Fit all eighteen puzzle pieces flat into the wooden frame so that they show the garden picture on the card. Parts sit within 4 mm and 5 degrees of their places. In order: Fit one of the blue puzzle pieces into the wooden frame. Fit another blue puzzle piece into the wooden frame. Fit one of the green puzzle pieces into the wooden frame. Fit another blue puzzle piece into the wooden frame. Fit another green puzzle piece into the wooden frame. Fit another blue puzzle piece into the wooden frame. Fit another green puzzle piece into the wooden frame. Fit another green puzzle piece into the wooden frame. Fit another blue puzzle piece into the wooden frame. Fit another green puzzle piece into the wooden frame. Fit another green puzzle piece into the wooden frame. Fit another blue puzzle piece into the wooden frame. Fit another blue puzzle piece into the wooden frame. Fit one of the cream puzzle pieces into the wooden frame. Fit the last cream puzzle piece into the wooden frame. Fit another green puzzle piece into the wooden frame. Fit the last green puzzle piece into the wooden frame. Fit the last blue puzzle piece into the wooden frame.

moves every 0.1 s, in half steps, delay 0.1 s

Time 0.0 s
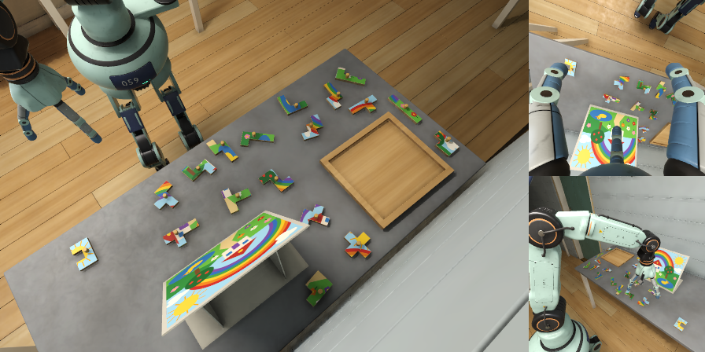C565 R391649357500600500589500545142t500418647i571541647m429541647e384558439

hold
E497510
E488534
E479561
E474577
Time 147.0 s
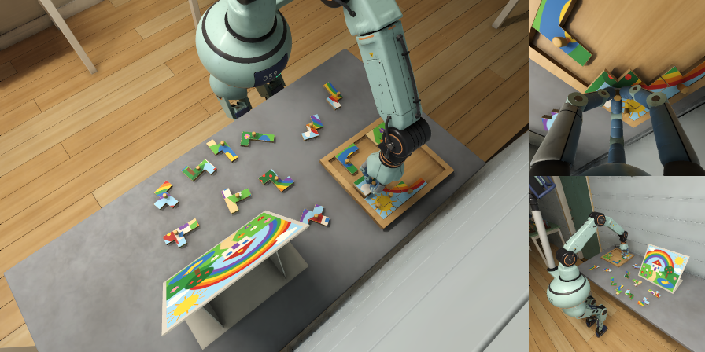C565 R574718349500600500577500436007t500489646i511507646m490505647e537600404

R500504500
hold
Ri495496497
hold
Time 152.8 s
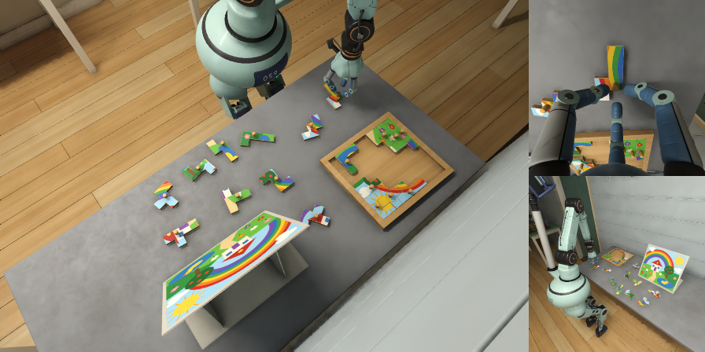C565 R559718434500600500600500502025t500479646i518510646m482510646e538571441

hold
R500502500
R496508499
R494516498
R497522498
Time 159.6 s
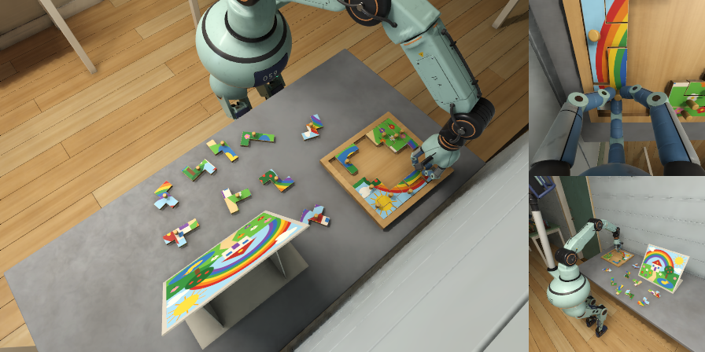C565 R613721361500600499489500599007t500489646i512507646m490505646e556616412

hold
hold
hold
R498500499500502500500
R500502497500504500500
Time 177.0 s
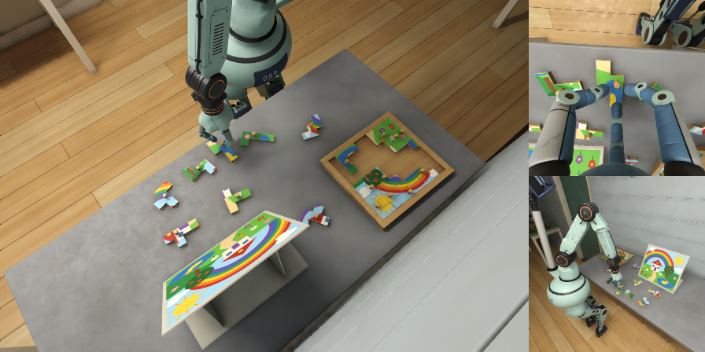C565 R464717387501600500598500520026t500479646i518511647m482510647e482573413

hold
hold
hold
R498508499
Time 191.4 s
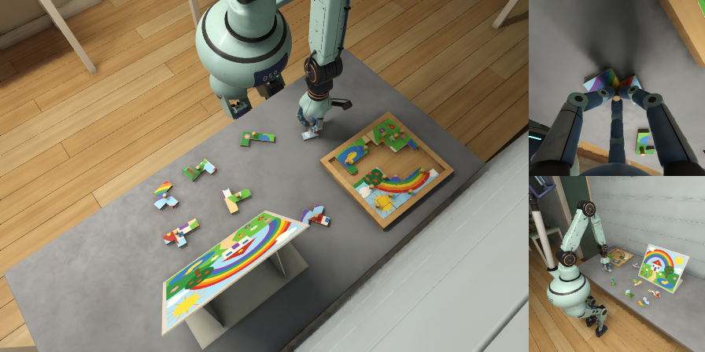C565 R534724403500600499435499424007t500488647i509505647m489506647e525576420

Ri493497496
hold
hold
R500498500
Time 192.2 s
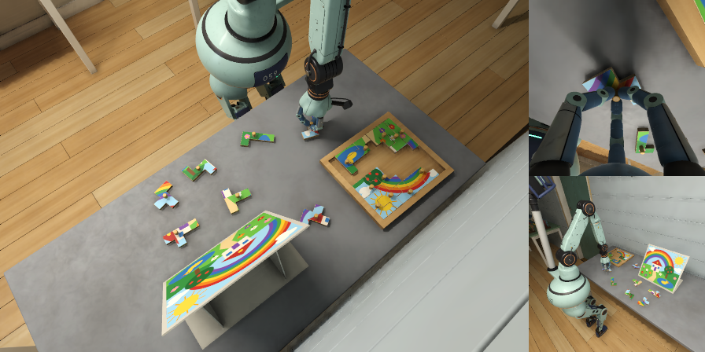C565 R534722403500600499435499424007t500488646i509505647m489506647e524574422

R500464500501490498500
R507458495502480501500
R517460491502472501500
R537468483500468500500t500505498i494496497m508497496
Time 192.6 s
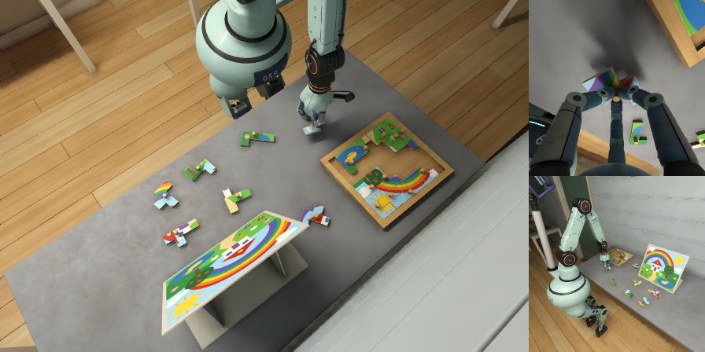C565 R535714403499600500444500417007t500488646i509505647m489506647e520568428

R551480474500466500500
R559490471500464500500
R562496470500464500500
R564500472500464500500
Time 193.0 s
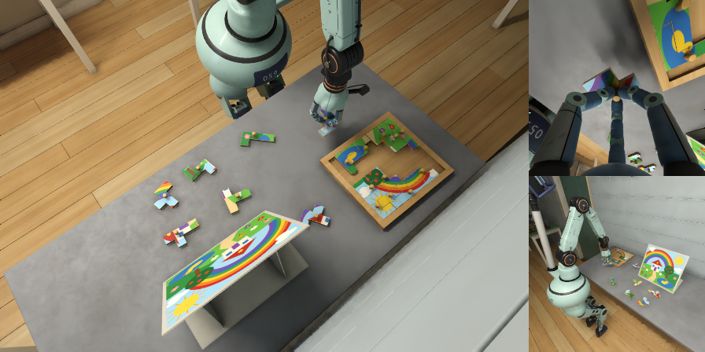C565 R547710397499600500468499405007t500488646i510505647m490506646e524570429

R562502473500464500500
R564500472501464498500
R564500472501466498500
R564500472498464499500i493496496m506496496
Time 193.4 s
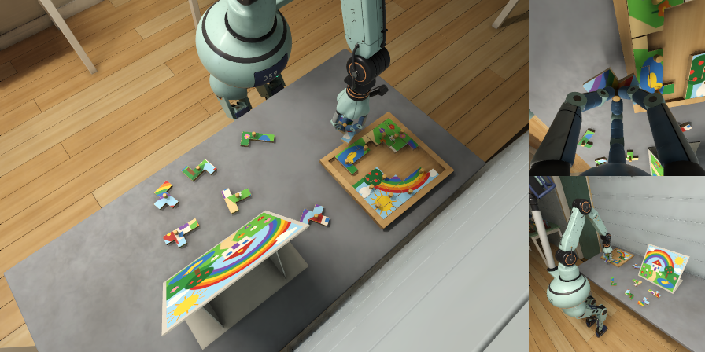C565 R560710391499600500495500400007t500488646i510505647m490507646e530575426

R564500472498464499500
R567500471500464500500
R567500471500464500500
R567500471500464500500
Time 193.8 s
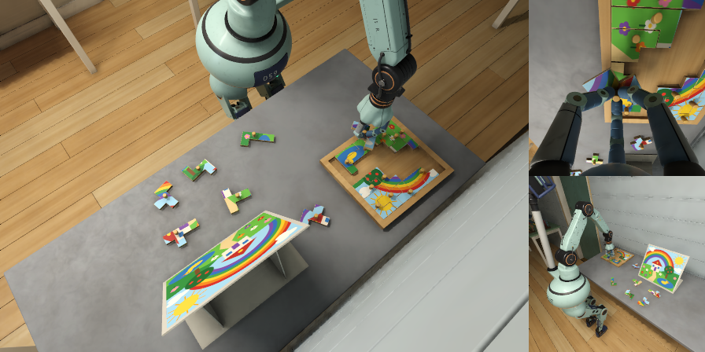C565 R575710385499600500522500402007t500488646i510505647m489506646e537581423

R564500472500464497500
R565500470500464497500
R565498470500464500500
R564498472500464500500
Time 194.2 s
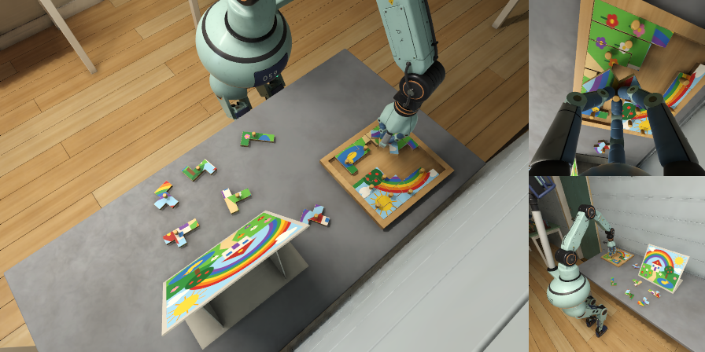C565 R589710379500600500548500412007t500488646i510505647m489506646e544588420

R564500472498464499500
R565500473498464499500
R562500473500464500500
R561500472500464500500
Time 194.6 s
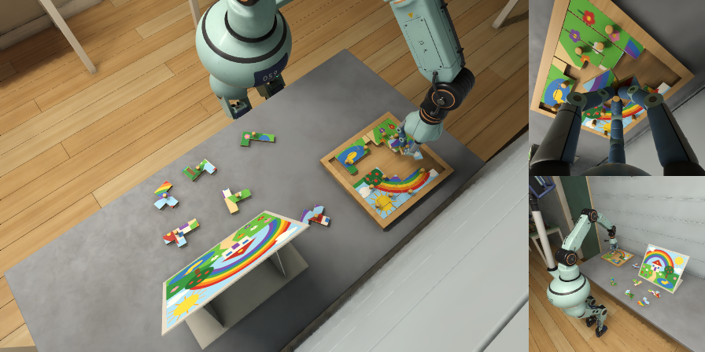C565 R603709372499600500570500429007t500488646i510505647m489506646e550598418

R560502473500464497500
R552508477500466497500
R543516481500468500500
R528526487500472500500
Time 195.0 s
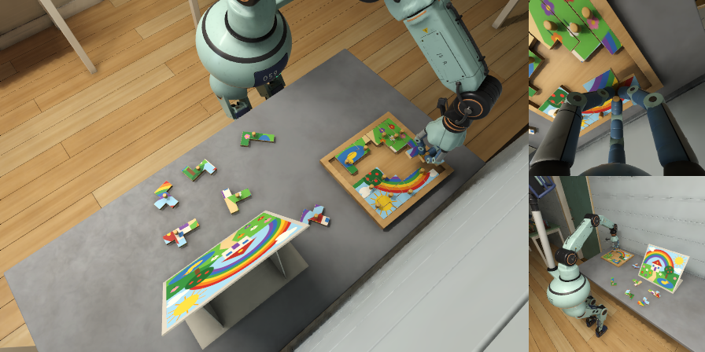C565 R615711367500600500587500450007t500488646i510505647m489506646e556610415

R513532493498480499500
R504528498498488499500
R500524500
R498516499
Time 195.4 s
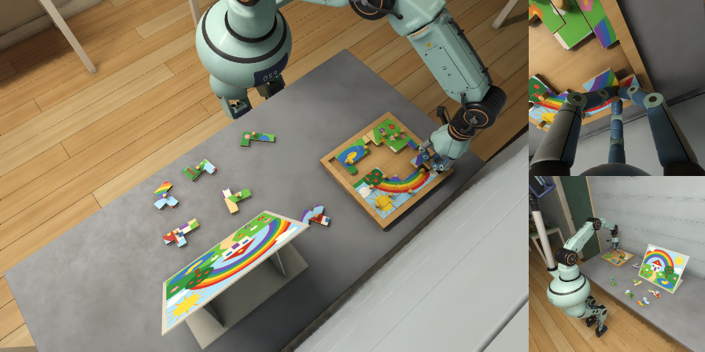C565 R618717366500600500593500462007t500488646i510505647m489506646e558615414

R498510499
hold
hold
hold
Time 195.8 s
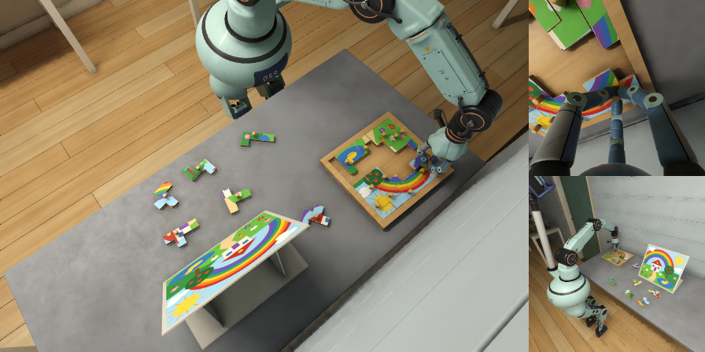C565 R618719366500600500593500462007t500488646i510505647m489506646e558616414

R500502500i493497496m506496497
R500502500501502498500
R501506498
R501508498500502500500
R500510500
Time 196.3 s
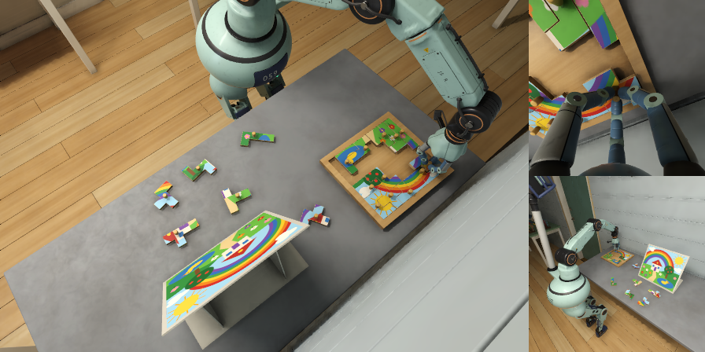C565 R618720365500600500592500461007t500488646i509505646m489506646e558617414

R502510501
R500508500
hold
hold
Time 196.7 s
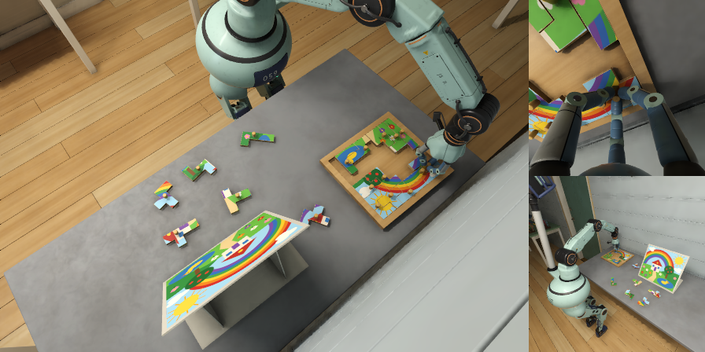C565 R618721365500600500592500461007t500488646i509505646m489506646e559618414

hold
R500500500500498500500
R501502498500496500500
R501504498500496500500
R500506500
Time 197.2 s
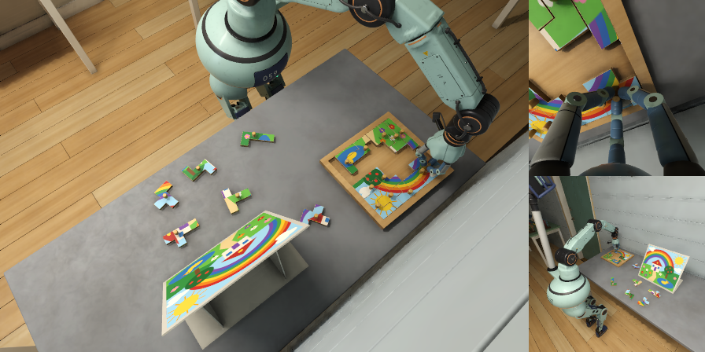C565 R619722365500600500593500463007t500488646i509505646m489506646e559619413

hold
hold
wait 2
R503502500500498500500
hold
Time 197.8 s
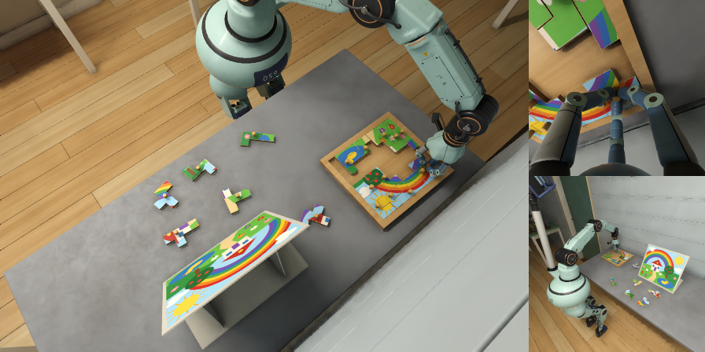C565 R619722365500600500593500463007t500488646i509505646m489506646e559619413

hold
Ri494497497m506497497
Rt500502499i498499499m503498499
Rt500499500i501500500m499500500
Rt500497500i502501500m498501500
Rt500496500i504502500m496502500
Rt500492500i508505500m493504500
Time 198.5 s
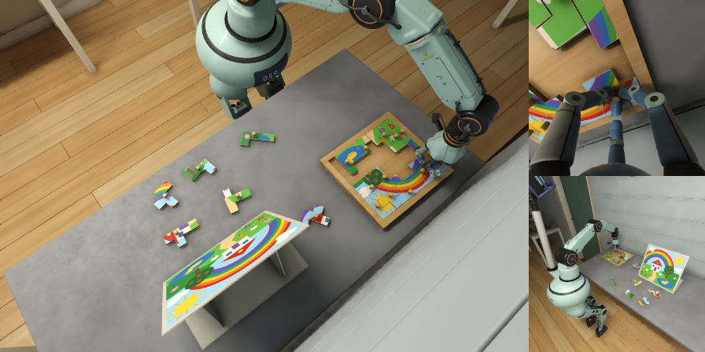C565 R619723365500600500593500464012t500485646i511506646m487507646e559619413

Rt500494500m495504500
hold
Rm499501500
hold
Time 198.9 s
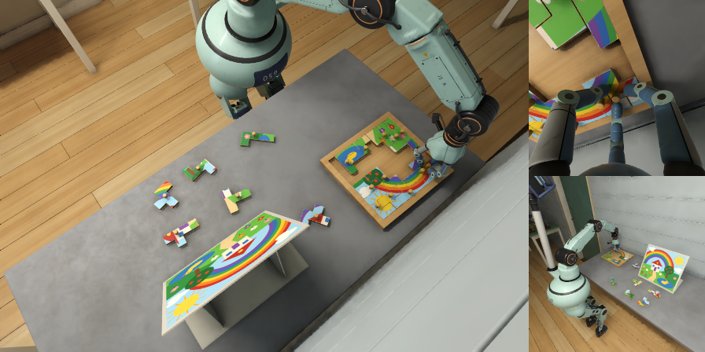C565 R619723365500600500593500464026t500479646i518510646m482511646e559619413

hold
R500496500
R500492500
R500484500
R500476500
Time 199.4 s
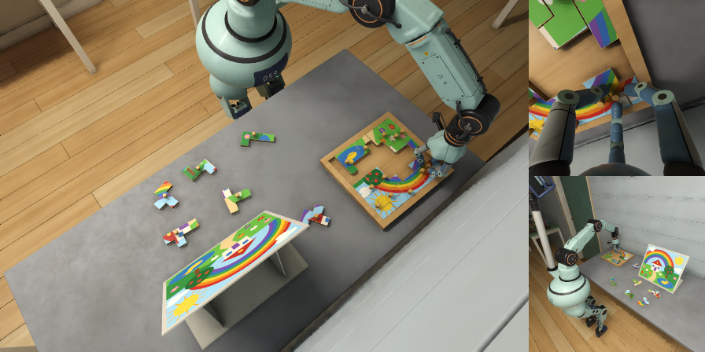C565 R619721365500600500593500464026t500479646i518510647m482510646e559618414

R498468499
R494462501
R478462498
R461468497
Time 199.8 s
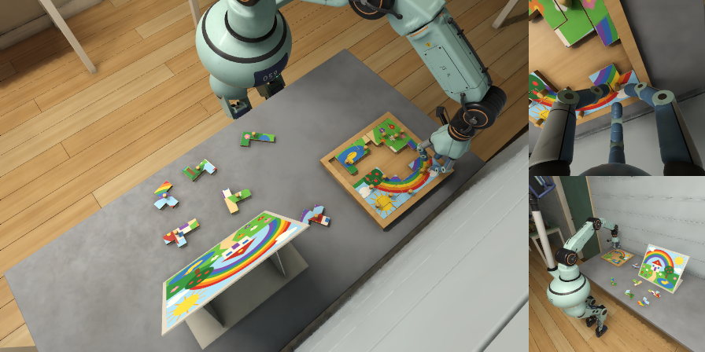C565 R617713365500600500593500464026t500479646i518510647m482510646e556612414

R443482495
R431494493500498500500
R422500492502494501500
R415500491502492501500
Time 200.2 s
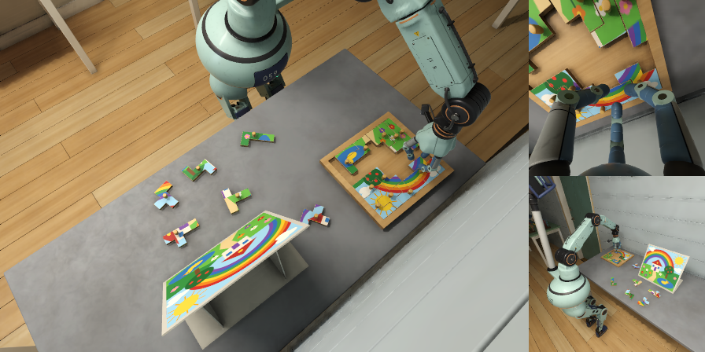C565 R602711364501600500594500466026t500479646i518510647m482510646e549601414

R406500486500492500500
R402500485500490500500
R400500487500490503500
R402498488500490503500
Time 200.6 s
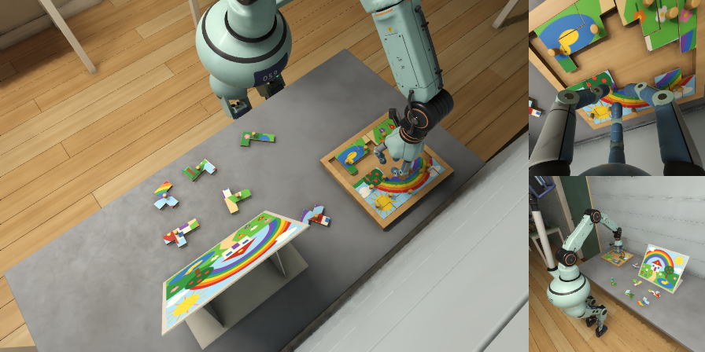C565 R581711361501600500596499473026t500479646i518510647m482510646e539592412

R402500488500490500500
R400500487500490500500
R399502488500490503500
R399502488500490503500
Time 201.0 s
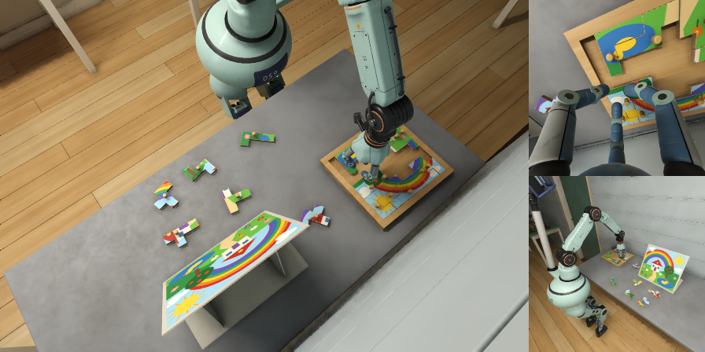C565 R559711358501600500598499480026t500479646i518510647m482510646e529586411

R399502488500490500500
R399502488500490500500
R398498490500490503500
R398498490500490503500
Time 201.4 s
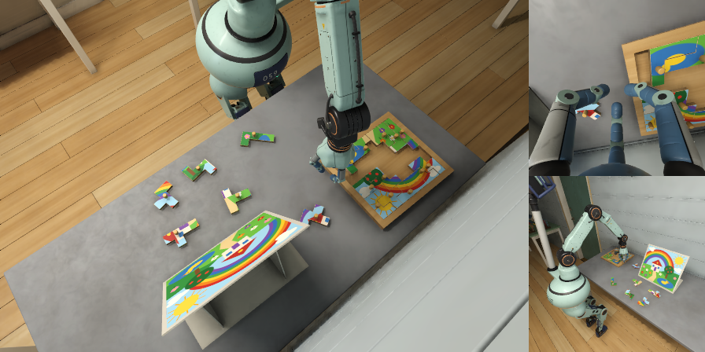C565 R537711356501600500599499488026t500479646i518510647m482510646e519582409

R396498489500490500500
R396498486500490500500
R398500487499490502500
R399502488500490503500
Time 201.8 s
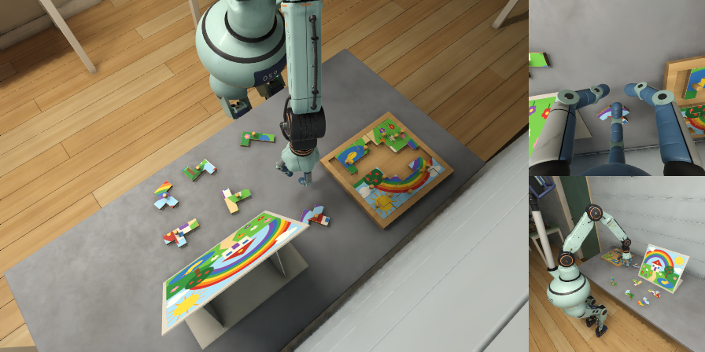C565 R514711353501600500600499496026t500479646i518510647m482510646e508580407

R399502491500490503500
R398502490499490502500
R399502488500490500500
R399502488502490501500
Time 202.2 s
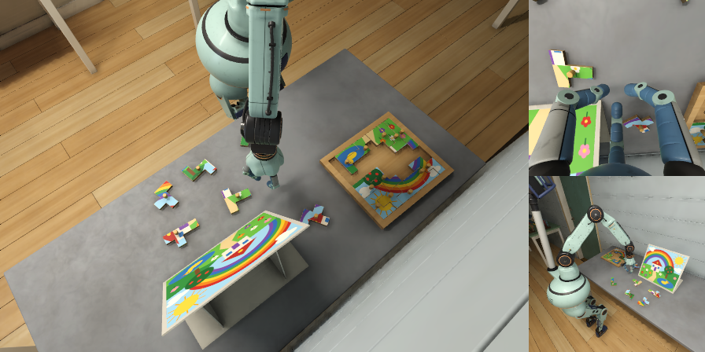C565 R492711350501600500600499504026t500479646i518510647m482510646e497581405

R401500490500490503500
R401500490499490502500
R402500491499490502500
R402500488499490502500
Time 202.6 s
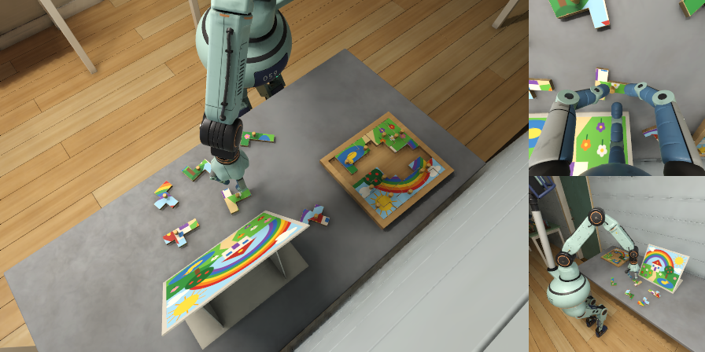C565 R470711348501600500599499511026t500479646i518510647m482510646e486583402

R402500488500490500500
R400500487500490500500
R405500488499492502500
R408498490500490503500
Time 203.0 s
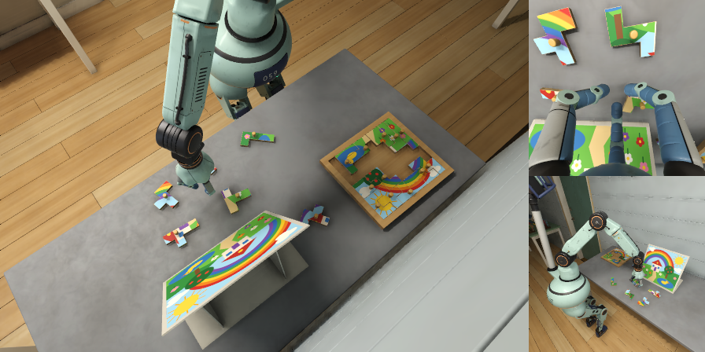C565 R448711345501600500598499519026t500479646i518510647m482510646e475587401

R418498491500490503500
R425500491499490502500
R432500492499492502500
R442504492500494500500
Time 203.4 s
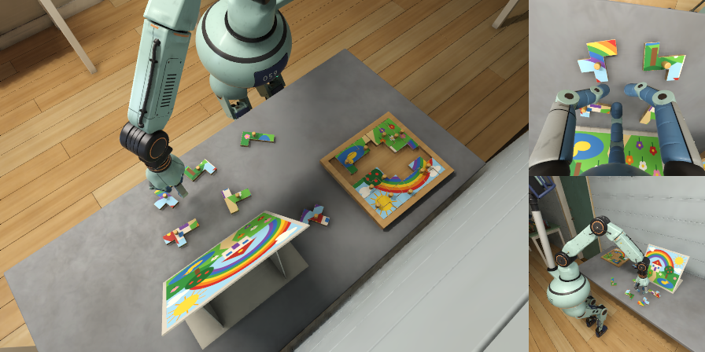C565 R432711343500600500597500526026t500479646i518510647m482510646e466591400

R457514493500496500500
R470522496
R486526499499498502500
R497524500
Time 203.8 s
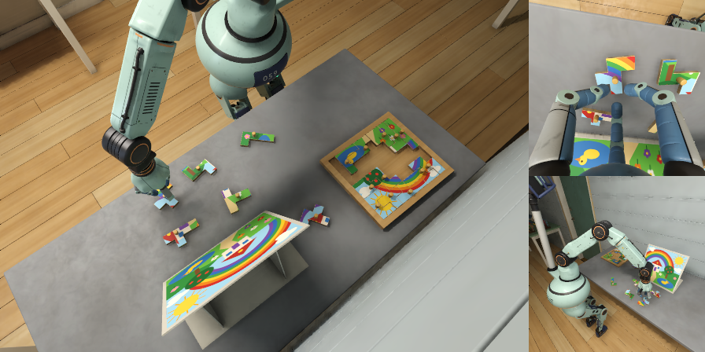C565 R424715342500600500596500528026t500479646i518510647m482510646e461596398

R502518501
R500510500
hold
hold
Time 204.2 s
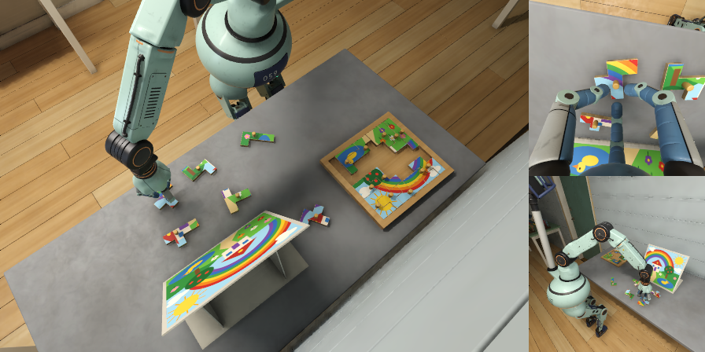C565 R424718343500600500596500528026t500479646i518510647m482510646e461597397

R500500500
hold
R500502500
R496508502
R493516505
R495522503
R499524502
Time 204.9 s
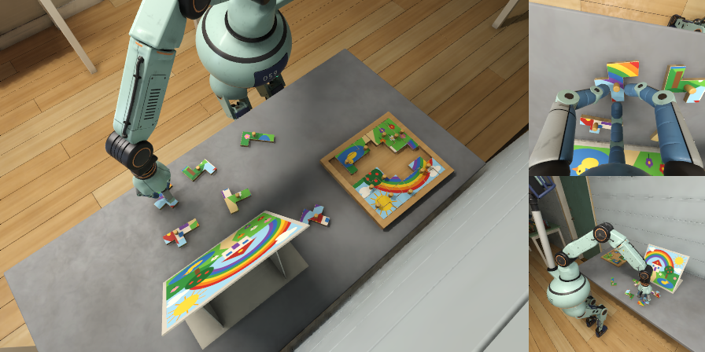C565 R424720343500600500596500528026t500479646i518510647m482510646e460599396

R502518501
R502512501
hold
R500502500
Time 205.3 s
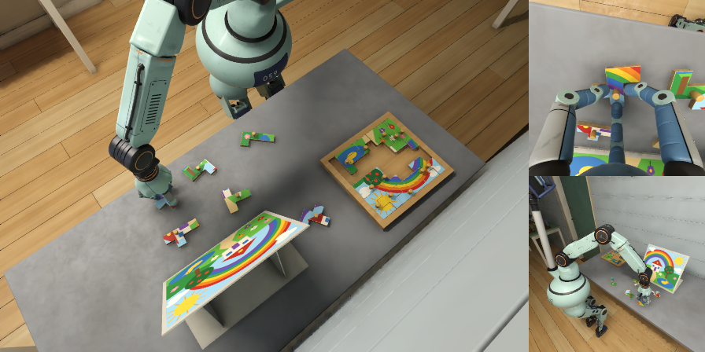C565 R424724343500600500596500528026t500479646i518510647m482510646e459601395

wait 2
Rt500504500i496498500m504498500
hold
Rt500504500i496498500m504498500
Rt500504500i496498500m504497500
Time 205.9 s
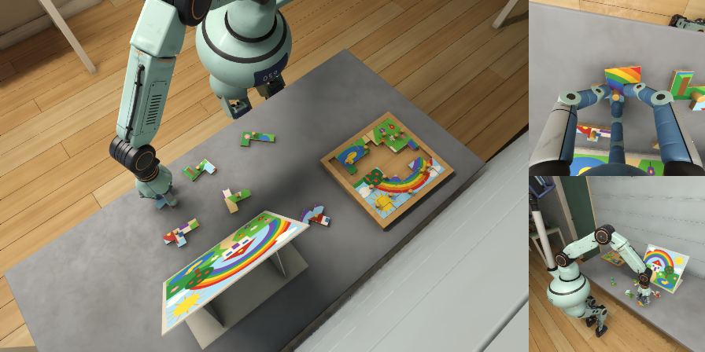C565 R424724343500600500596500528019t500482646i516509647m485509647e459601395

Rt500504500i496498500m504497500
Rt500504500i496497500m504497500
Rt500504500i495497500m505498500
Rt500505500i495497500m505497500
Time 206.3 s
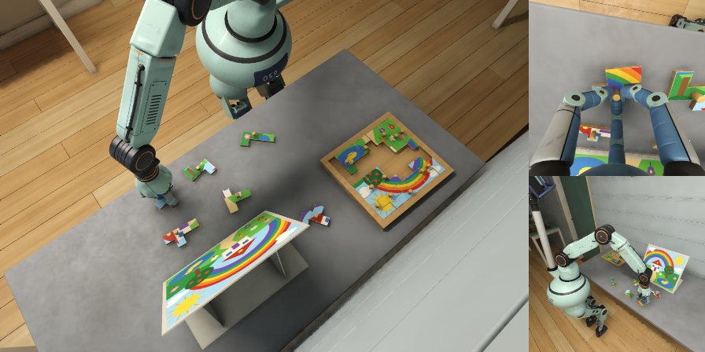C565 R424724343500600500596500528010t500487647i512507647m489506647e459601395

Rt500502499i497498498m503498498
Rt500505497i493496495m507496495
hold
hold
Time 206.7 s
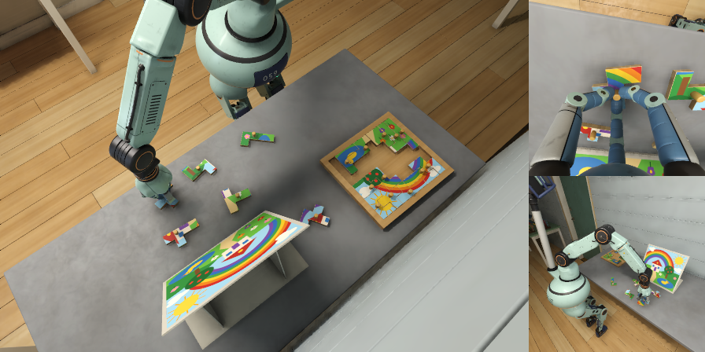C565 R424724343500600500596500528007t500488646i510506646m490506647e459601395

hold
R500498500
R498494499
R498486499
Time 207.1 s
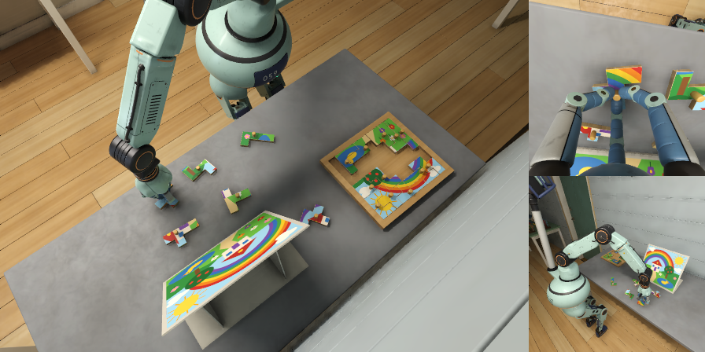C565 R424723343500600500596500528007t500488646i510506646m490506646e459601396

R499476502
R500468503
R504462501501502498500
R514460501503506500500
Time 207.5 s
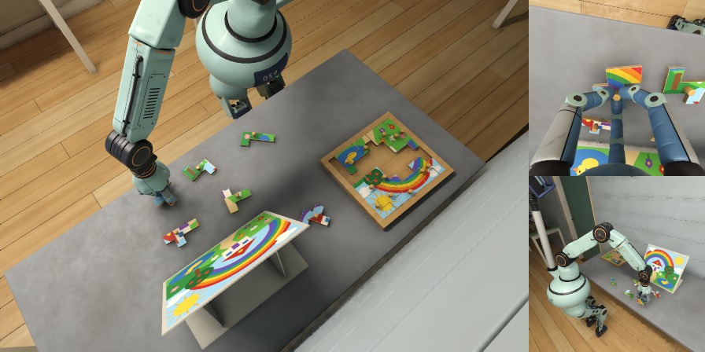C565 R424717344500600500596500528007t500488646i510506646m490506646e460597398

R527460504502510501500
R548470510500516500500
R565484511500520500500
R578494511500522500500
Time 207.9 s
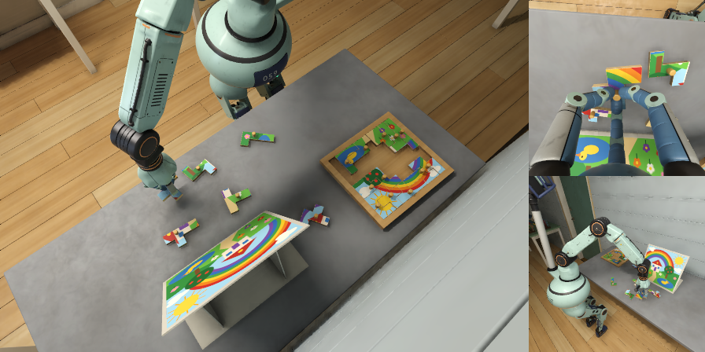C565 R434711345500600500599500517007t500488646i510506646m490506646e467589400

R585498512500526500500
R591498514501526498500
R596498515501526498500
R598496515500526500500
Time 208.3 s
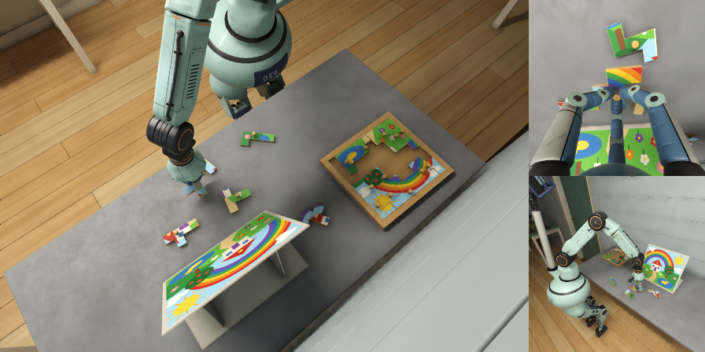C565 R453710348500600500600500497007t500488646i510506646m490506646e478584402

R600494516500526500500
R599496517501526498500
R596500518501526498500
R596502518501526498500
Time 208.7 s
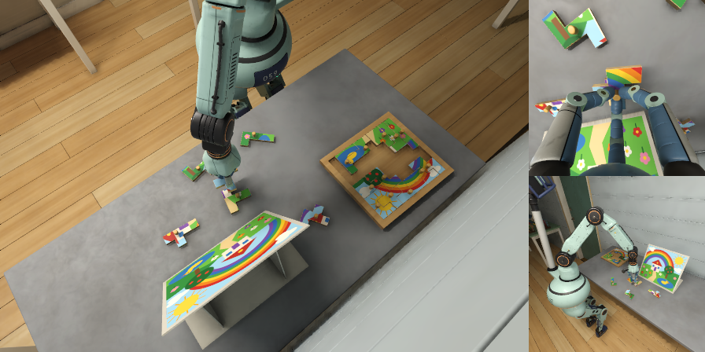C565 R475709352499600500597501477007t500488646i510506646m490506646e490580405

R602502517500528497500
R602500517500528497500
R602500517500526500500
R598500515500526500500
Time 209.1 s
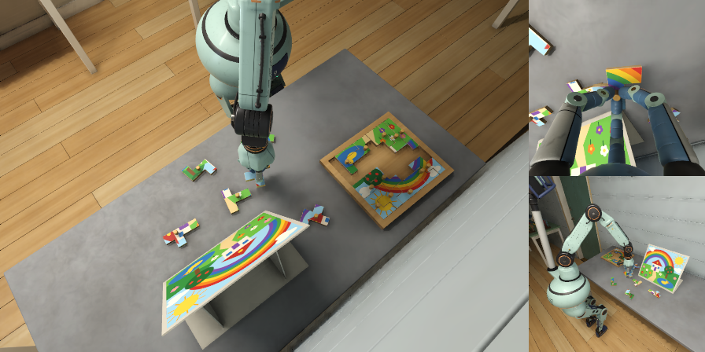C565 R497710356499600500591501458007t500488646i510506646m490506646e501578408

R598502515501528498500
R598502515501528498500
R598500515500526497500
R602498517500526497500
